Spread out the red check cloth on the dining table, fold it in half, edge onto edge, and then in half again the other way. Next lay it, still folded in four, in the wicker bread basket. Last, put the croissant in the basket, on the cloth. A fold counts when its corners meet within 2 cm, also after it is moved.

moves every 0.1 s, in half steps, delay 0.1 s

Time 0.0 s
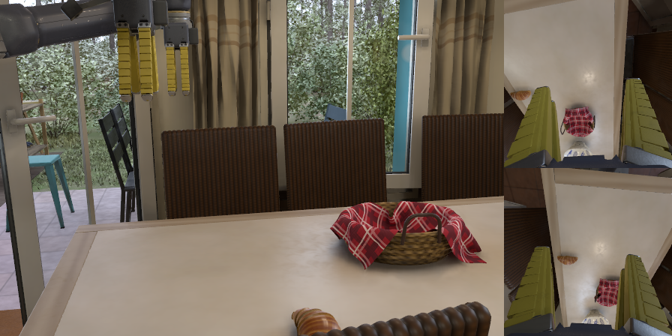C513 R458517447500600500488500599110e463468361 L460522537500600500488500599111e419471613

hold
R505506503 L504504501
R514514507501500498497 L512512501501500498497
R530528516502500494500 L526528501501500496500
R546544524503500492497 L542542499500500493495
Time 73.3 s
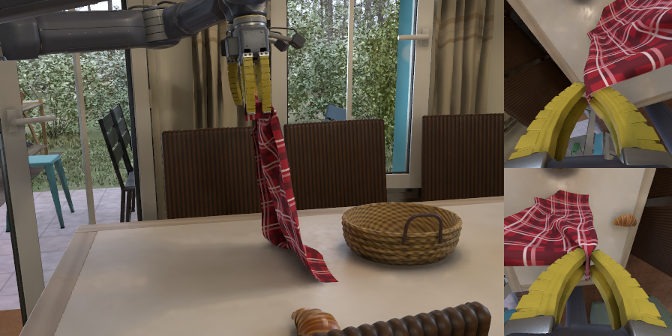C513 R499531490507598483511483402001e474470415 L494531535503599515469515406000e439485594

R412568487 L412566487
R418574486 L417576487499498504500
R421578488499500504500 L421580488
R424580487 L426580489499500504500
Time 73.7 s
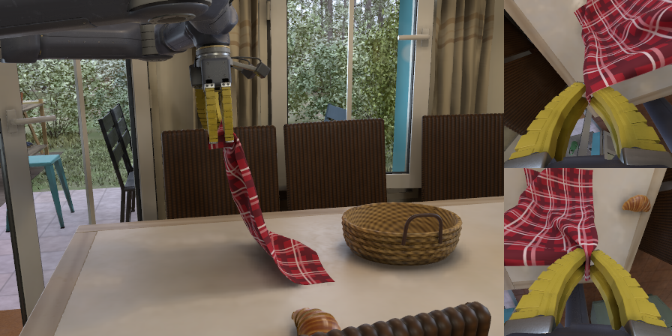C513 R484544487506598483512483402001e476477412 L478544533502599515470514406000e436492599

R426582489e503572492 L426580489
R426582489499500504500 L424582487498500503500
R426582489 L424582487498500503500
R426582489 L426582489
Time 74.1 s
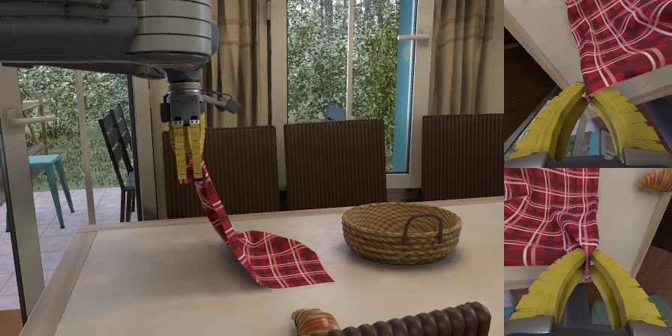C513 R468561485503598483512483402001e476491410 L463561531500599514469513406000e431504602

R423580489 L425580490501500503500
R423580489499500502500 L425580490
R425580490 L426580489e478548504
R425580490 L425580490e478542504
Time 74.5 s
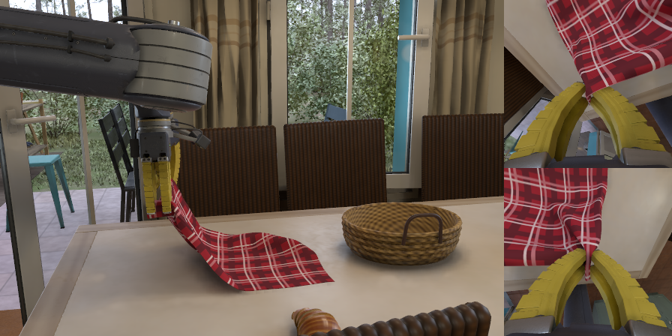C513 R451579483503598483512482402001e474509411 L445579529499599514469513406000e425519604

R423580489 L425580490499500502500e484534502
R426578489 L425576490e484534499
R427574490 L427572490e491528496
R431564492 L432564490e490532493
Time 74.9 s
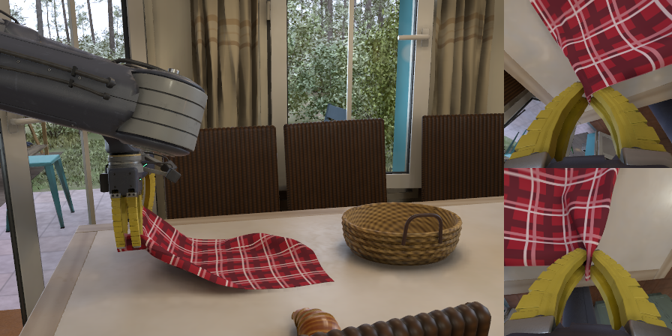C513 R436595481503598482512482402001e471523414 L430595527498599514469513406000e423526604

R435554492e483544515 L438554492e496526492
R444544494e489526519 L442544493e499518490
R450536493e490522518 L450538493e504512491
R463526494e491520510 L463526494e509504490
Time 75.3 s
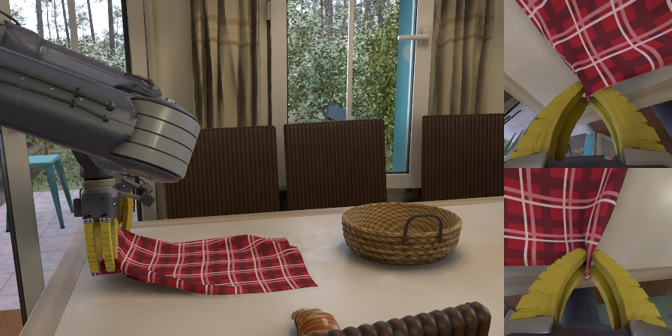C513 R423605479503598482512482402001e468530419 L418605525498599514469513406000e422530601

R475518498 L476516496e513496492
L489508498e511492495
R496502499
hold
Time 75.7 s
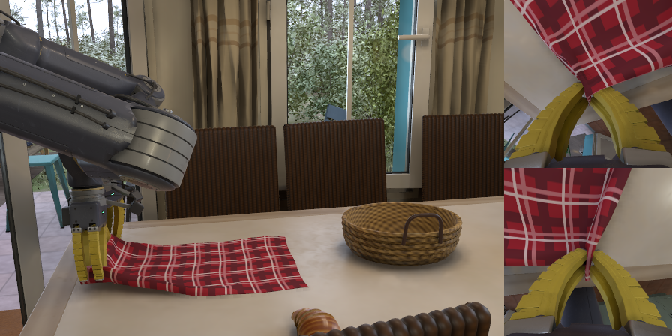C513 R420608479503598482512482402001e467533420 L415608525498599514469513406000e424529600

hold
hold
hold
hold
hold
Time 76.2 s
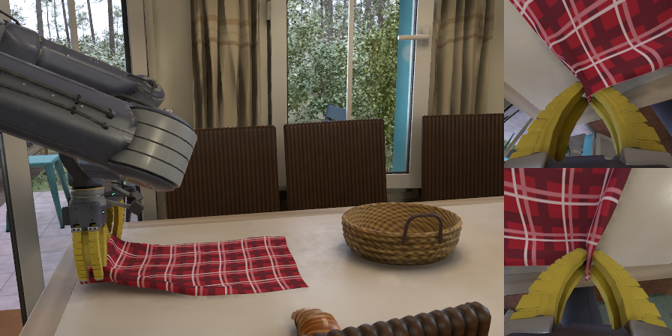C513 R420608479502598483512482402001e467533420 L415608525498599514469513406000e424529600

hold
hold
hold
hold
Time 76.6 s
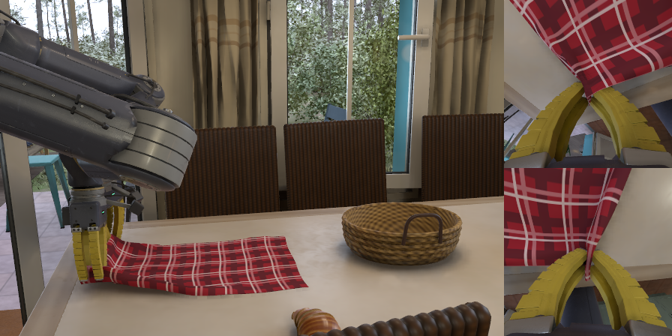C513 R420608479502598483512482402001e467533419 L415608525498599514469513406000e424529600

hold
hold
hold
hold
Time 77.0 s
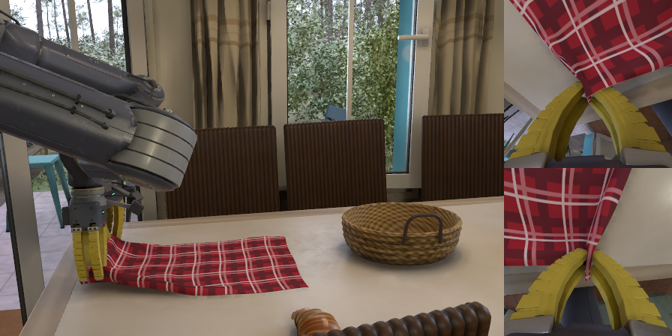C513 R420608479502598483512482402001e467533419 L415608525498599514469513406000e424529600

hold
hold
hold
hold
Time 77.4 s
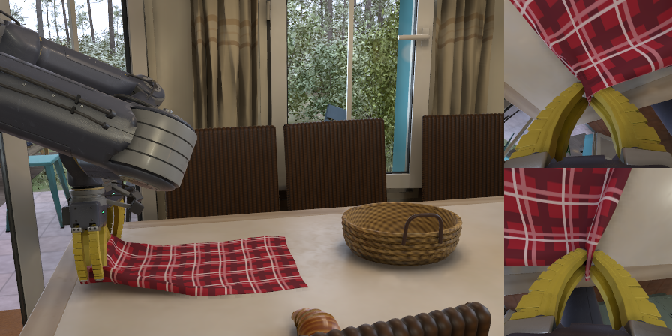C513 R420608479502598483512482402001e467533419 L415608525498599514469513406000e424529600

hold
hold
hold
hold
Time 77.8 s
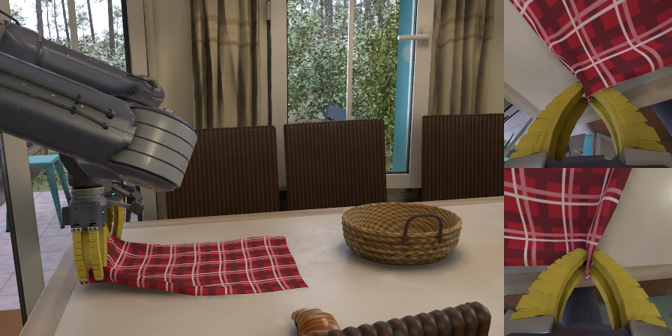C513 R420608479502598483512482402001e467533419 L415608525498599514469513406000e424529600

hold
hold
hold
hold
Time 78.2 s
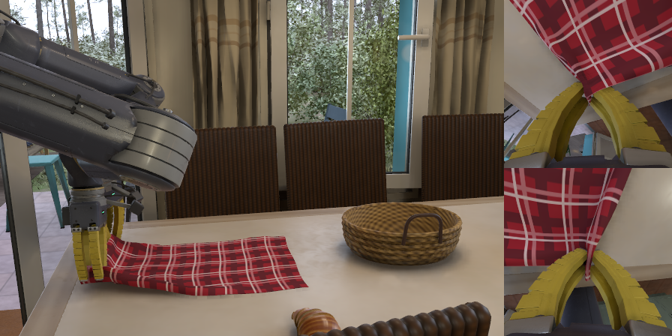C513 R420608479502598483512482402001e467533419 L415608525498599514469513406000e424529600

hold
hold
hold
hold
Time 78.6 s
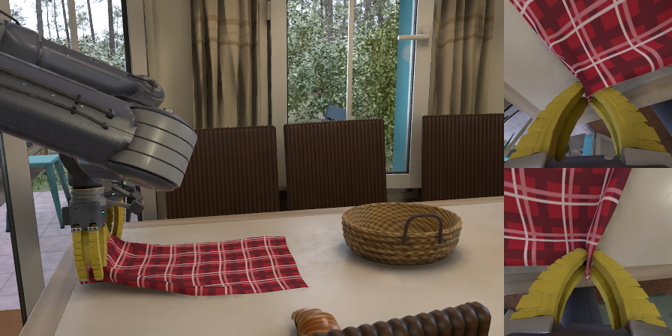C513 R420608479502598483512482402001e467533419 L415608525498599514469513406000e424529600

hold
hold
hold
hold
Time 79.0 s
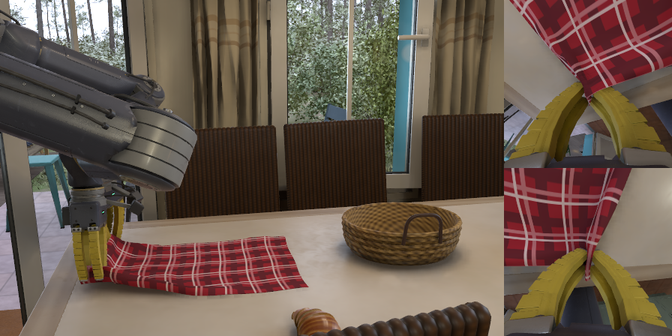C513 R420608479502598483512482402001e467533419 L415608525498599514469513406000e424529600

hold
hold
hold
hold
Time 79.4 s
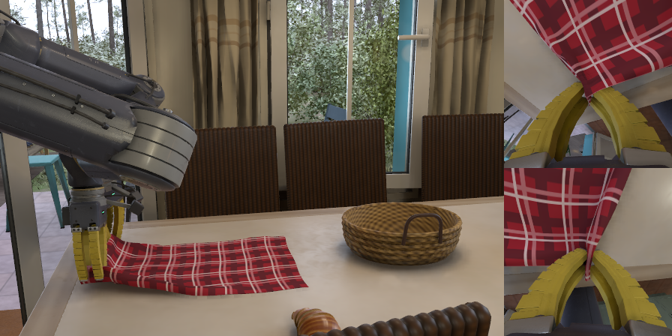C513 R420608479502598483512482402001e467533419 L415608525498599514469513406000e424529600

hold
hold
hold
hold
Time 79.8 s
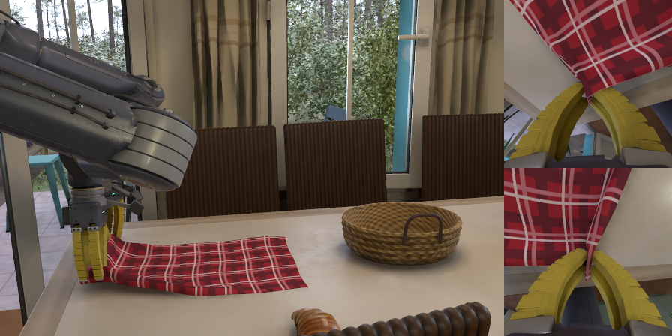C513 R420608479502598483512482402001e467533419 L415608525498599514469513406000e424529600

hold
hold
R504504505 L504502498
R507508512502500501500 L508506496
R510514517504500501500e501496506 L513514492496500499500
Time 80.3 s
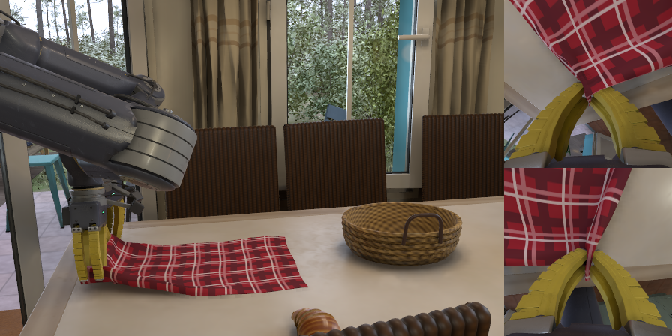C513 R421608480502598483512482402001e466533420 L415608524498599514469513406000e425529600

R511518519509500501500e503492502 L514518490491500499500
R511520519515500503500e501502484 L511522491487500498500
R510522517519500503514 L511520491483500496514
R507518512521500502500 L507518493485500497500
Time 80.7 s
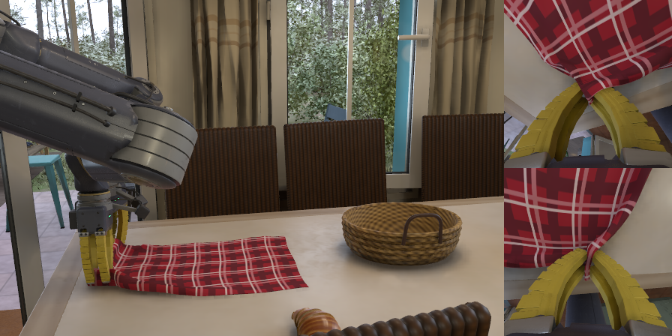C513 R423611483501599488512488401001e467532419 L417611523498600509469508405000e422531601

R503512507518500502530 L505512496488500497530
R499506494512500501500 L499506502491500499500
R494504484506500502540 L493502507496500499529
R489502473503498499532 L487502513497500501500
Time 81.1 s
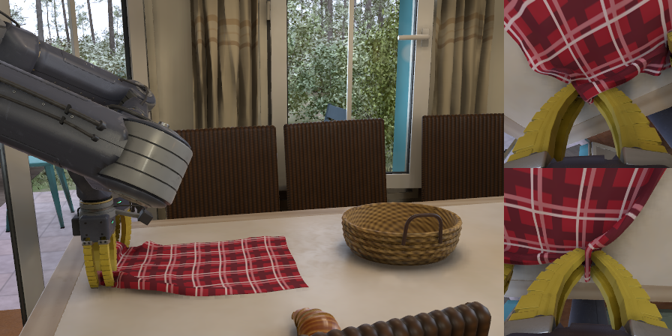C513 R423613484500600500512500401008e466536411 L418613522500600500469500405021e416533605

R487504462502500501500 L481504514
R482504454 L475504519
R480506451 L472502520e480492518
R481504453 L473502518e495480514
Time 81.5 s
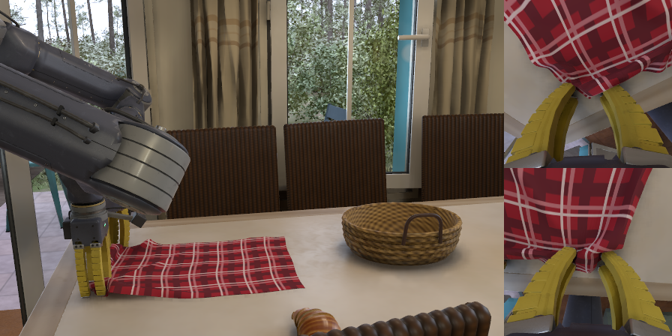C513 R421612477500600502512502401041e465537403 L415613525501600499468499405040e412532610

R481504461 L478502514e510472507
R485502473497500501500 L486500510e516474501
R491494484496500499500 L493492507503498502500e517480497
R496476492 L498474503e516478498
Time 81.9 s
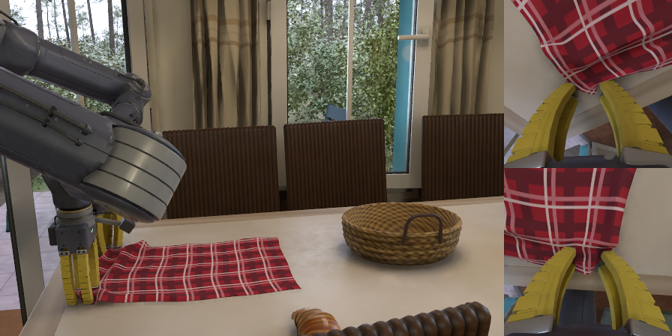C513 R418612471500600502512502401042e465537399 L412613527501600499468499405040e414528610

R501454498497500501507 L500452500502500501509
R504438505 L503438499
R508438510 L508440498
R504460508 L507462497
